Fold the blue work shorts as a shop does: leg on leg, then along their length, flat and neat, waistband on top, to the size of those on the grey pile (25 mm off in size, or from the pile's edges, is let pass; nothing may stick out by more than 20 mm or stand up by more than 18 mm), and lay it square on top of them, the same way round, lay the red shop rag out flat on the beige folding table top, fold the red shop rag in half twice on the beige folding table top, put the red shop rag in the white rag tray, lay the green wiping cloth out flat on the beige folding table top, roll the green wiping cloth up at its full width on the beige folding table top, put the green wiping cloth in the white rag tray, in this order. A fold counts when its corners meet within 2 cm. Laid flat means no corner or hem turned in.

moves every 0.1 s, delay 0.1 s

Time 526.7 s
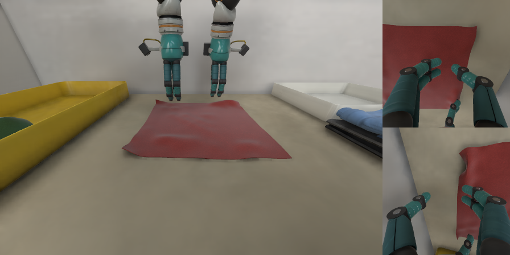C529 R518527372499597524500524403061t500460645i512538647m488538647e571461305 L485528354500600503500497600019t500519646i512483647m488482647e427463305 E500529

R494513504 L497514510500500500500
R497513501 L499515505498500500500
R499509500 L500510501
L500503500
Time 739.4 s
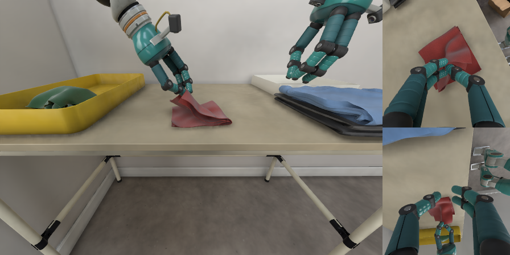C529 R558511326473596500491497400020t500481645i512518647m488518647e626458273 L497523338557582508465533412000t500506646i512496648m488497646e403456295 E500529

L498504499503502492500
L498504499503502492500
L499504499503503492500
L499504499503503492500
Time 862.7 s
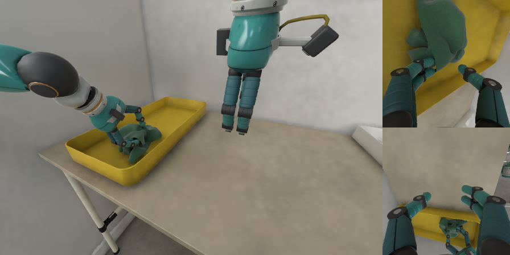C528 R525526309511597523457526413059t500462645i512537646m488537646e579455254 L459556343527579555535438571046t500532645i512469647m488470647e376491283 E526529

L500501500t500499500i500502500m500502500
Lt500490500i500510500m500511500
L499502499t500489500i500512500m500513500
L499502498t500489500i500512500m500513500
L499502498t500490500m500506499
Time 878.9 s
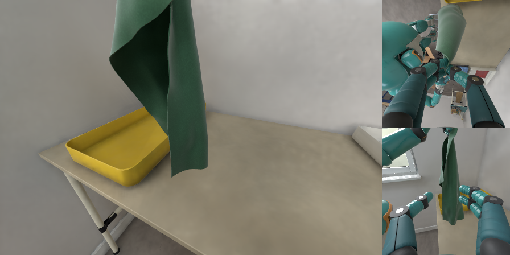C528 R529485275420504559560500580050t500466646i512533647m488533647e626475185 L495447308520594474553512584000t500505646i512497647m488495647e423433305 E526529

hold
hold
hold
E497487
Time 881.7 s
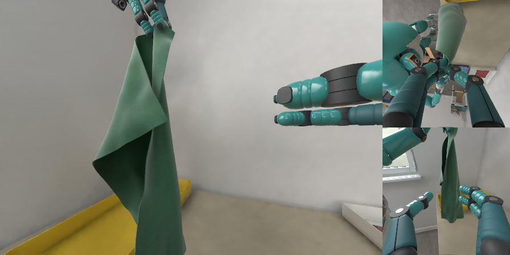C500 R523493279413504550550500587050t500466646i512533647m488533647e630484201 L485456308523594476543512589000t500505646i512497647m488495647e414442296 E520500

hold
hold
hold
hold
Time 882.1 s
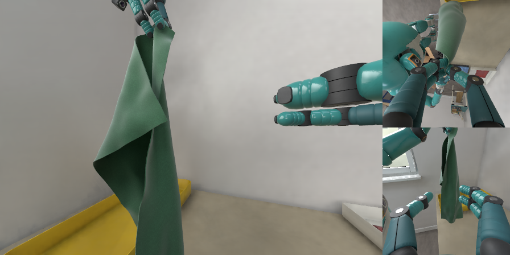C500 R523493279413504550550500587050t500466646i512533647m488533647e630484201 L485456308523594476543512589000t500505646i512497647m488495647e414442296 E520500

hold
hold
R498498500499500499500t500501500i500499500m500499500
R495495501499499498500t500504499i500497499m500497499
R493492503499499497500t500503500i500497500m500497500
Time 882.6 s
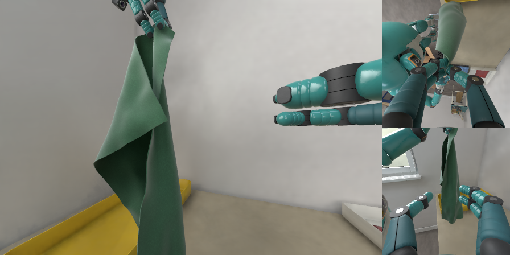C500 R523493279413505550550500587050t500466646i512533647m488533647e630483201 L485456308523594476543512589000t500505646i512497647m488495647e414442296 E520500

R492490505498499496500t500503500
R491489504497498496500t500507499i500495499m500495499
R490489504498498495500t500502500i500499500m500499500e494465515
R489490504498498495500t500506499i500495499m500495499
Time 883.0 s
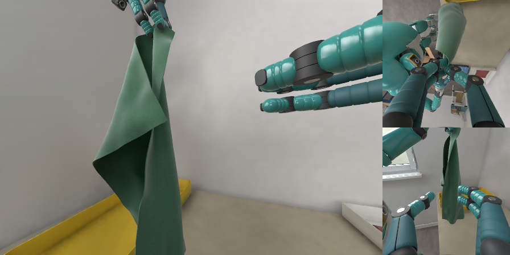C500 R519489280413511548548500588042t500470645i512530646m488530646e628473207 L485456308523594476543512589000t500505646i512497647m488495647e414442296 E520500

R489491504497498495500t500498501i500501501m500501501
R489492504497498495500
R489493503498497495500
R489494504498497495500t500498500m500501500
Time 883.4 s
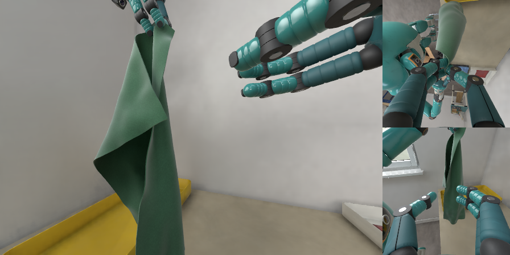C500 R517481283413519546547500588039t500472645i512528647m488528647e626455212 L489452309523594476545512588000t500505646i512497647m488495647e417438300 E520500

R489495504497498495500
R489496504497498495500
R490497504498498495500e484472509
R490497504498498495500
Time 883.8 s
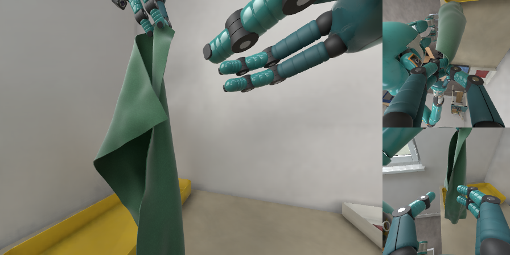C500 R512479285413527542543500590042t500470645i512529647m488529647e620443217 L489452309523594476545512588000t500505646i512497647m488495647e417438300 E520500

R489497504498498495500
R489499504498498495500
R489501504498498495500e480477509
R489504504498498495500
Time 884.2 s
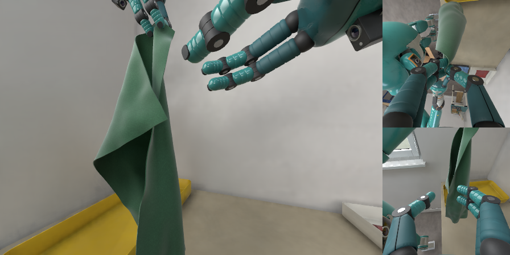C500 R508479287414535538540500591042t500470645i512529647m488529647e612432221 L489452309523594476545512588000t500505646i512497647m488495647e417438300 E520500

R488506505498499495500
R488507505498499495500e478482511
R489507504498498495500 Le498498498
R488507504498498496500
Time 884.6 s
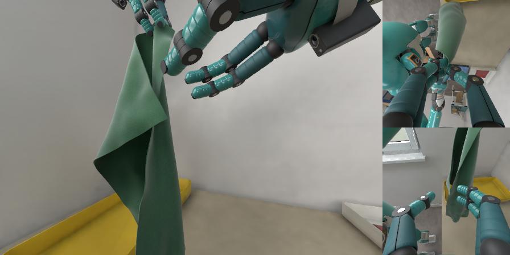C500 R503481289416542534538500592042t500470645i512529647m488529647e603424226 L489452309523594476545512588000t500505646i512497647m488495647e417438300 E520500

R488506504499499497500
R489508504499500498500
R490505504
R490505504e493503511
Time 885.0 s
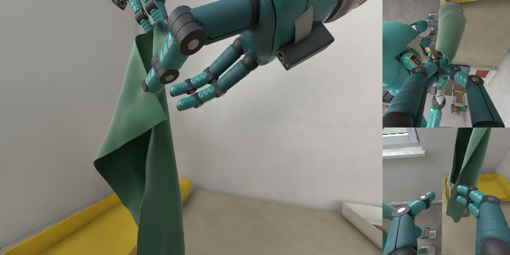C500 R497485291418547532536500593042t500470645i512529647m488529647e596421231 L489452309523594476545512588000t500505646i512497647m488495647e417438300 E520500

R489506504
R489507504
R490504504
R493504502
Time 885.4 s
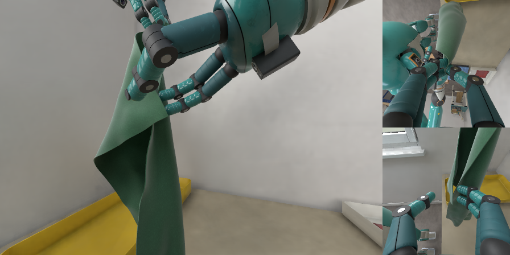C500 R493486292418547532536500593042t500470645i512529647m488529647e594422236 L489451309523594476545512588000t500505646i512497647m488495647e417437300 E520500

R495503501
hold
hold
hold
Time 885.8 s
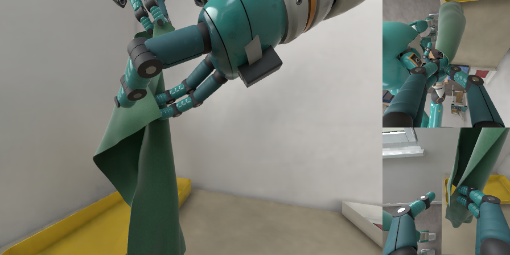C500 R490488293418547532536500593042t500470645i512529647m488529647e594425239 L489451309523594476545512588000t500505646i512497647m488495647e417437300 E520500

hold
hold
R500500501
hold
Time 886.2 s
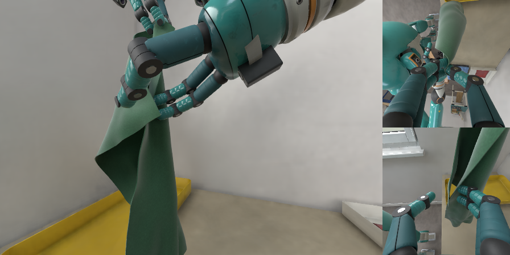C500 R490487293418547532536500593042t500470645i512529647m488529647e594425239 L489451309523594476545512588000t500505646i512497647m488495647e417437300 E520500

R500500500
hold
hold
hold
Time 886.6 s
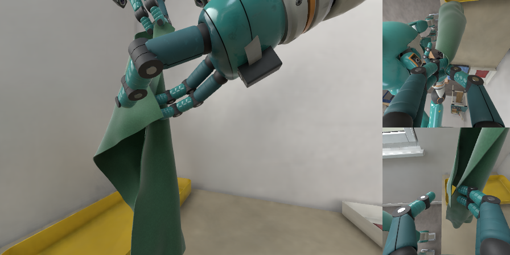C500 R490487293418547532536500593042t500470645i512529647m488529647e594424239 L489451309523594476545512588000t500505646i512497647m488495647e417437300 E520500

hold
hold
hold
R500501502
R499501504
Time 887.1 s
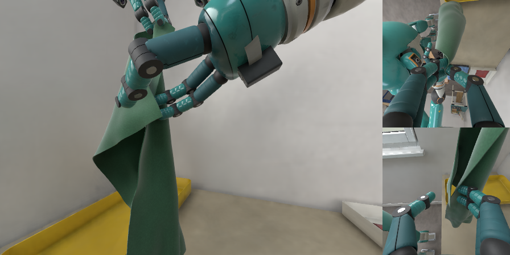C500 R490487293418547532536500593042t500470645i512529647m488529647e594425239 L489451309523594476545512588000t500505646i512497647m488495647e417437300 E520500

R499501504
R499501503
R499501502
hold
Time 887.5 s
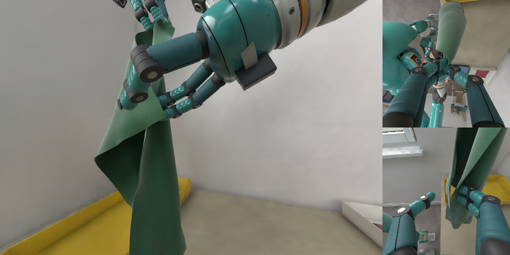C500 R490488295418547532536500593042t500470645i512529647m488529647e593425239 L489451309523594476545512588000t500505646i512497647m488495647e417437300 E520500

hold
hold
Rt500505500i500495500m500495500
hold
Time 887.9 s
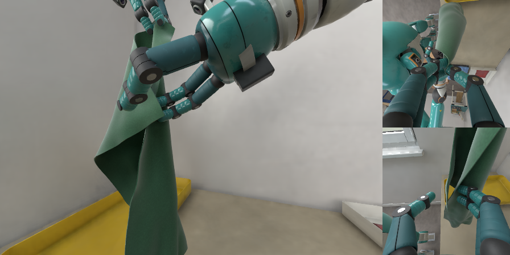C500 R490488295418547532536500593042t500470645i512529647m488529647e592425240 L489451309523594476545512588000t500505646i512497647m488495647e417437300 E520500

Rt500505500i500494500m500495500
Rt500505500i500494500m500495500
Rt500505500i500495500m500495500
Rt500505500i500494500m500495500
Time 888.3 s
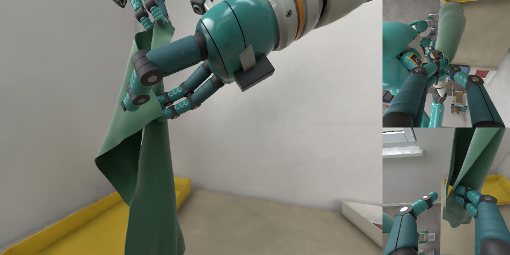C500 R490488295418547532536500593031t500475645i512523647m488524647e593425240 L489451309523594476545512588000t500505646i512497647m488495647e417437300 E520500

Rt500505500i500494500m500495500
Rt500505500i500494500m500495500
Rt500505500i500494500m500495500
Rt500505500i500494500m500495500
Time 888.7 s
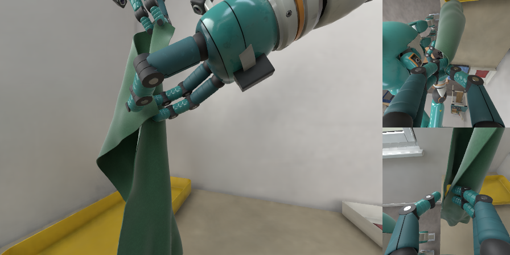C500 R490488295418547532536500593018t500482645i512517647m488518647e593425240 L489451309523594476545512588000t500505646i512497647m488495647e417437300 E520500

Rt500505500i500494500m500495500
Rt500505500i500494500m500495500
Rt500505500i500494500m500495500
Rt500505500i500494500m500495500
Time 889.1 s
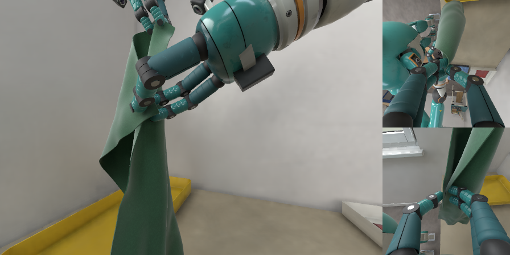C500 R490488295418547532536500593007t500487645i512510647m488512647e593425240 L489451309523594476545512588000t500505646i512497647m488495647e417437300 E520500

Rt500505500i500494499m500495500
Rt500505500i500493499m500495500
Rt500506500m500495500
Rt500507499m500494500
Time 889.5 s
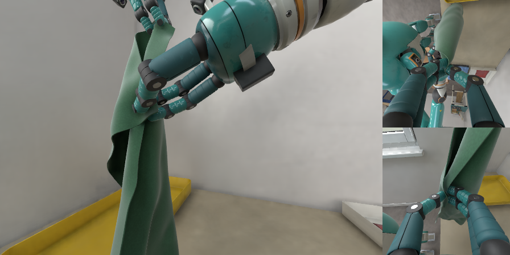C500 R490488295418547532536500593000t500491646i512506648m488507647e593425240 L489451309523594476545512588000t500505646i512497647m488495647e417437300 E520500

Rt500502499i500497499m500494500
Rt500510495i500490496m500493497
Rt500516492i500485494m500489494
Rt500521490i500483492m500487493
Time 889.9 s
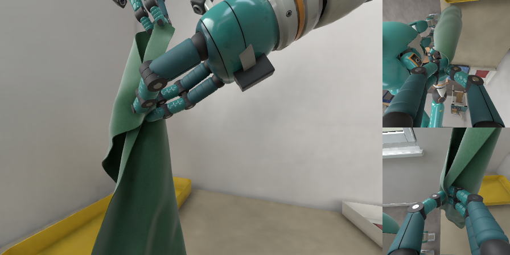C500 R490488295418547532536500593000t500491647i512506648m488504648e593425240 L489451309523594476545512588000t500505646i512497647m488495647e417437300 E520500

Rt500520490m500487493
hold
hold
hold
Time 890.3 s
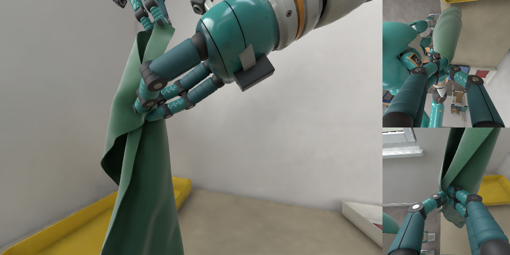C500 R490488295418547532536500593000t500492647i512505648m488504647e593425240 L489451309523594476545512588000t500505646i512497647m488495647e417437300 E520500

hold
R501499498
R502497497
R504496495
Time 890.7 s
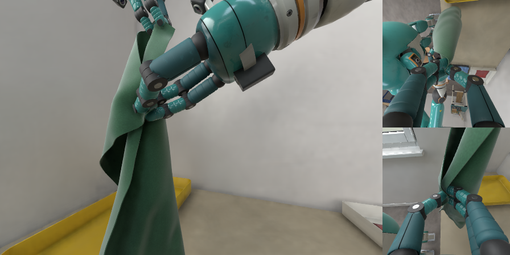C500 R490488295418547532536500593000t500492647i512505648m488504647e593425239 L489451309523594476545512588000t500505646i512497647m488495647e417437300 E520500

R505496494
R506496493
R506496493
R505497494
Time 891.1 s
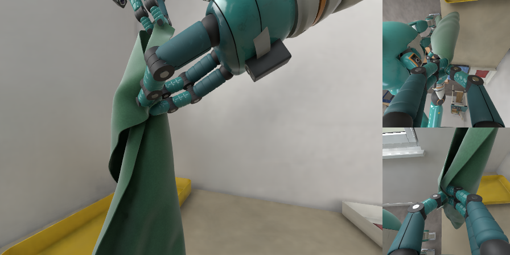C500 R492486292418547532536500593000t500493647i512505648m488504647e594423236 L489451309523594476545512588000t500505646i512497647m488495647e417437300 E520500

R503498496
hold
hold
R500500500
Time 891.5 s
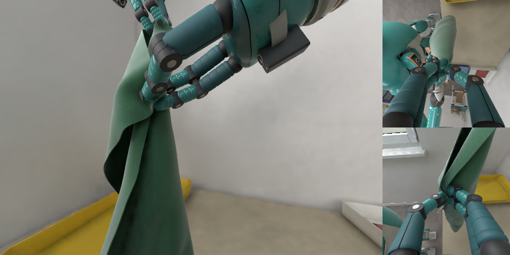C500 R494485290418547532537500593000t500493647i512505648m488504647e595421234 L489451309523594476545512588000t500505646i512497647m488495647e417437300 E520500

hold
hold
hold
hold
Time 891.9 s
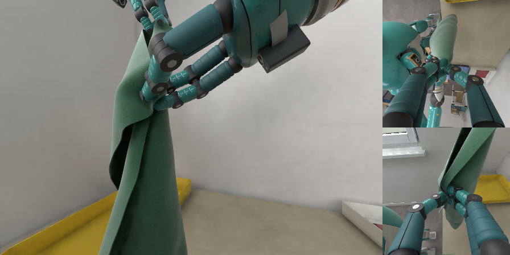C500 R494485290418547532536500593000t500493647i512505648m488504647e595421234 L489451309523594476545512588000t500505646i512497647m488495647e417437300 E520500

hold
hold
hold
hold
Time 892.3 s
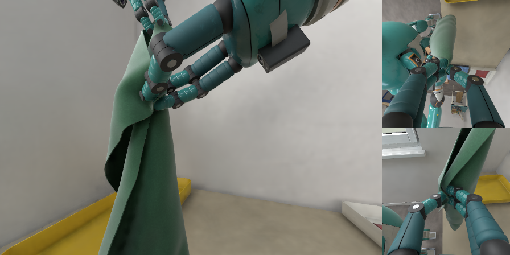C500 R494485290418547532536500593000t500493647i512505648m488504647e595421234 L489451309523594476545512588000t500505646i512497647m488495647e417437300 E520500

hold
hold
hold
hold
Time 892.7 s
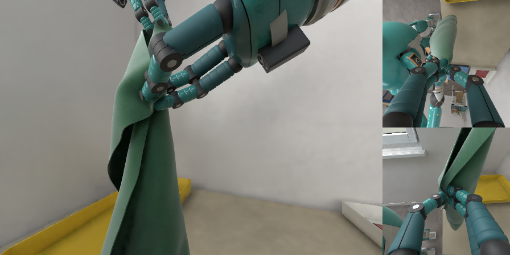C500 R494485290418547532536500593000t500493647i512505648m488504647e595421234 L489451309523594476545512588000t500505646i512497647m488495647e417437300 E520500

hold
hold
hold
hold
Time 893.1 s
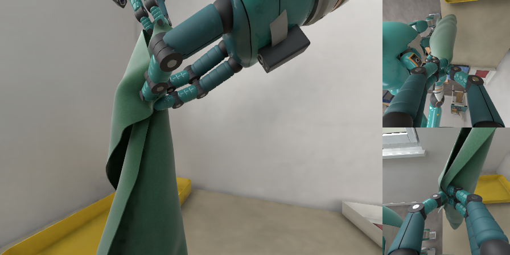C500 R494485290418547532536500593000t500493647i512505648m488504647e595421234 L489451309523594476545512588000t500505646i512497647m488495647e417437300 E520500

hold
hold
hold
hold
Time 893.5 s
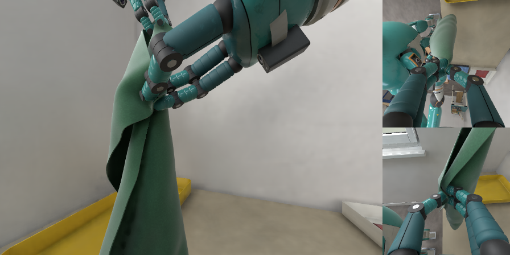C500 R494485290418547532536500593000t500493647i512505648m488504647e595421234 L489451309523594476545512588000t500505646i512497647m488495647e417437300 E520500

hold
hold
hold
hold
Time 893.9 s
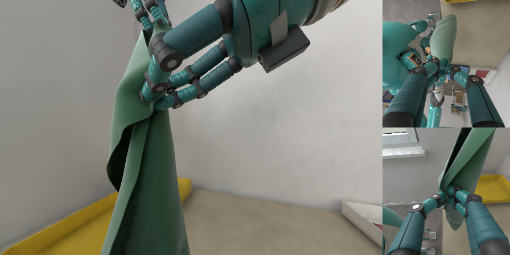C500 R494485290418547532536500593000t500493647i512505648m488504647e595421234 L489451309523594476545512588000t500505646i512497647m488495647e417437300 E520500

hold
hold
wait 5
Rt500518491i500485493m500488494
Rt500516493i500486494m500490495
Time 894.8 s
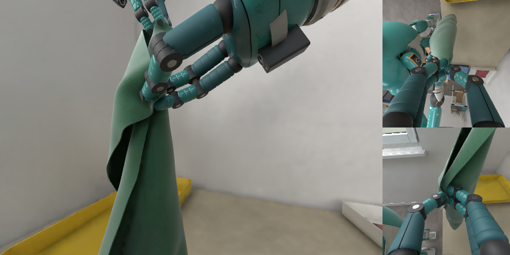C500 R494485290418547532536500593000t500493647i512505648m488504647e595421234 L489451309523594476545512588000t500505646i512497647m488495647e417437300 E520500

Rt500514493i500487494
Rt500513494i500488495m500491496
Rm500492496
Rt500512494i500489495
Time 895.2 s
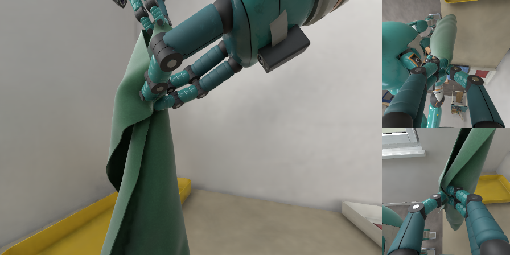C500 R494485290418547532536500593000t500492647i512505648m488505647e595421234 L489451309523594476545512588000t500505646i512497647m488495647e417437300 E520500

Rt500512495
Rt500511495m500493497
hold
R501499499 L500500500500498500500
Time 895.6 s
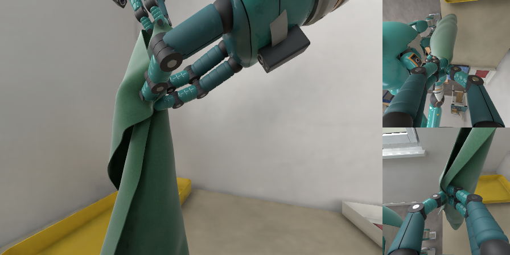C500 R494485290418547532536500593000t500492647i512505648m488505647e595421234 L489451309523594476545512588000t500505646i512497647m488495647e417437300 E520500

R503499499500501499500i500490496 L500501500499495501500
R504499499501503499500 L500501500498492502500
R505500498501504499500 L500501499497490502500
R507499498501505499500 L501501499497488502500e496497496
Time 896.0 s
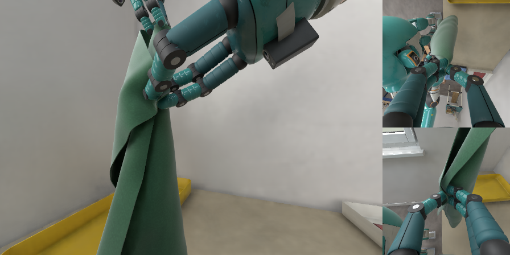C500 R495485290419548535539499592000t500492647i512506648m488505647e596421233 L489451309523594476537515592000t500505646i512497647m488495647e417437300 E520500

R506498498501506499500 L501501499496486502500
R506498498501506499500 L501501499496485502500
R507500499500505499500 L501504500496485503500
R507498499501505499500 L501501500496486503500
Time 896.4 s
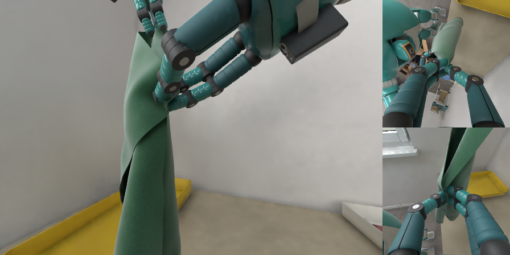C500 R498485289423549542547497588000t500492647i512506649m488505647e601426231 L489453309525594476516521597000t500505646i512497647m488496647e415437299 E520500

R506497498501506498500 L500501499496486503500
R506498498501506498500 L500502499497486502500
R505497498501505499500 L501501499497486502500e496496496
R505498498500505499500 L501502500496486503500
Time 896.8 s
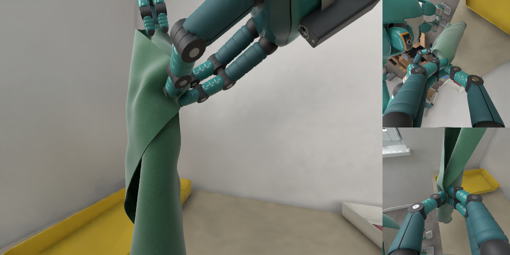C500 R501484289429550549554495584000t500492647i512506649m488505647e605428229 L489454309527593476494526596000t500505646i512497647m488496647e414437298 E520500

R506497498501506499500 L501502500496486503500
R506498499501506499500e507507498 L501503499496485502500
R507498499501505498500e505505497 L500502499496485502500
R506497498500502498500 L500501499496486503500
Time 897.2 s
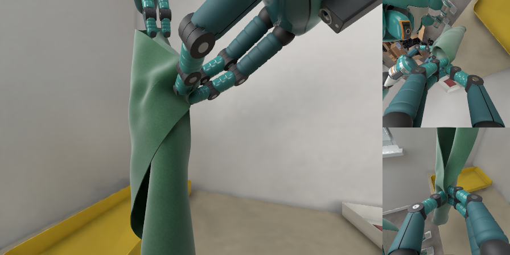C500 R504483288434550555561493579000t500492647i512506649m488505647e607430227 L490455308528593477471531590000t500505646i512497647m488496647e412436297 E520500

R506498499499501498500 L501502499496486503500
R507498500498501498500 L501503498496486502500
R508497500498500497500 L500502499495486502500
R507497500499500497500 L500502499495486502500
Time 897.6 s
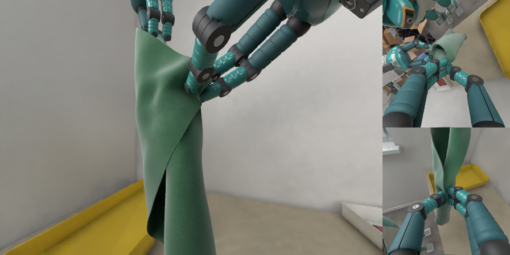C500 R504486286435554554560492579000t500492647i512506649m488505647e606431225 L487460306530593477450535579000t500505646i512497647m488496647e408439292 E520500

R507497499499500498500 L500502499496486502500
R507497498499500498500 L500503499496486502500
R507496499499500498500 L501502498495486502500
R507497500498501497500 L501502498495486503500e497496496
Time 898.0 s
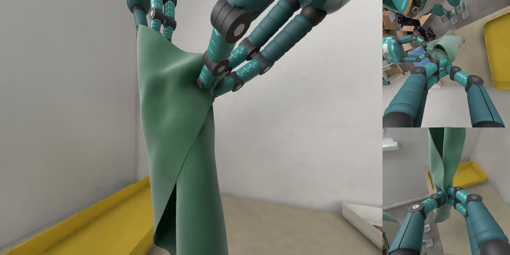C500 R507484286437557554560491579000t500492647i512506649m488505647e604426220 L487461306532592478433539563000t500505646i512497647m488497647e406439291 E520500

R507497500 L500502499496486503500
R507497500499500497500 L500502499496486502500
R507496500499500497500 L501503499495486502500
R506495500499500498500 L501503498495486502500
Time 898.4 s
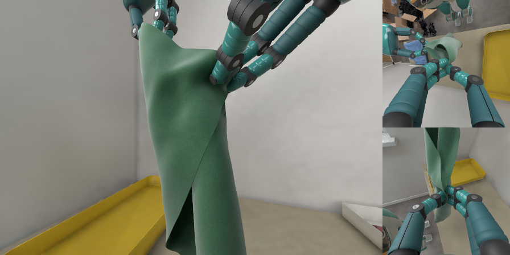C500 R510483286440560553560490579000t500492647i512506649m488505647e603422215 L487462305533592478420540544000t500504646i512497647m488497647e405437290 E520500

R506496500498500498500 L501504498496486502500
R506497500498499497500 L501503499495486502500
R506497499499498497500 L501503499495486502500
R506496499499498497500 L501503499495486502500
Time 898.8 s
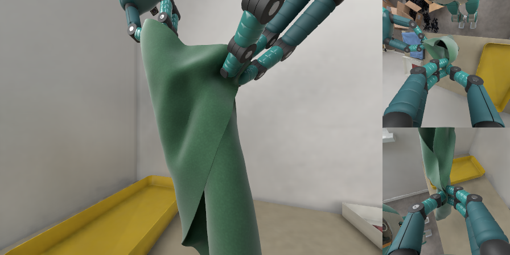C500 R513482286442564551559490580000t500492647i512506649m488505647e604422214 L488463305535591479411539523000t500504645i512496647m488497647e404437289 E520500

R506496499498498497500 L501503498495486502500t500484492e497496496
R506496500498498497500e503502498 L501503498495486502500
R507496500498498497500 L501503498495487502500
R506495500499498497500 L501502498495487502500
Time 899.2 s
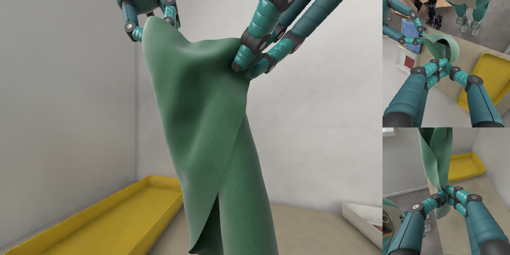C500 R519476287444567549558489581000t500492647i512506649m488505647e608421212 L491461305536591479407537502000t500504645i512496647m488497647e405433291 E520500

R506497501499498497500 L501504499494486502500
R505497501499499498500 L501502500496490502500
R502499500 L500501500499496501500
hold
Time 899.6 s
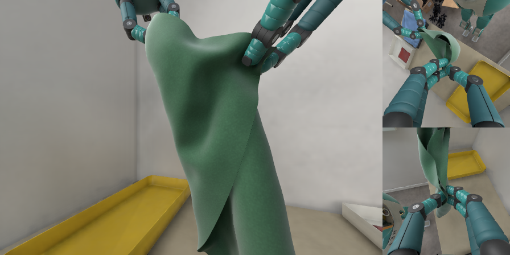C500 R518478286445570545554489583000t500492647i512506649m488505647e608426213 L489466303537591480408534483000t500504645i512496647m488498647e401436287 E520500

hold
hold
hold
hold
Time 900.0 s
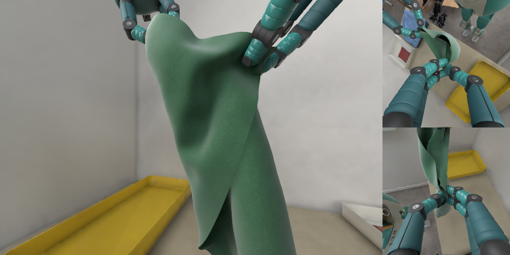C500 R518479286445570545554489583000t500492647i512506649m488505647e608426213 L489466303537591480408534483000t500504645i512496647m488497647e401436287 E520500

hold
hold
hold
hold
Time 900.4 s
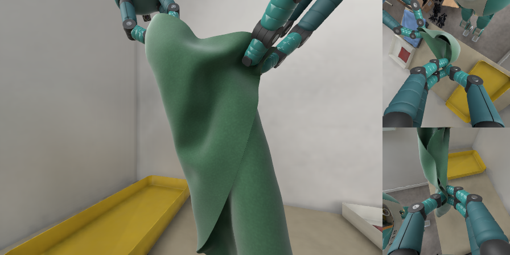C500 R518479286445570545554489583000t500492647i512506649m488505647e608426213 L488466303537591480408534483000t500504645i512496647m488497647e401436287 E520500

hold
hold
hold
hold
